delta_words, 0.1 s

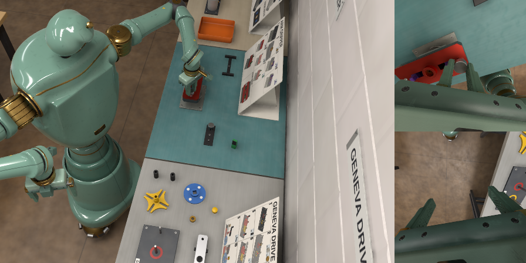R -410 1129 535, 0 100 0, 98 0 18, 110. L 22 1272 1120, 0 100 0, -69 0 -72, 25. Base. Camera 1407, 3 82 58, 100 -4 0

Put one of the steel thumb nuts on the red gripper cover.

R right 0 L left 1 up 1 cw 16 close 25 B500500500
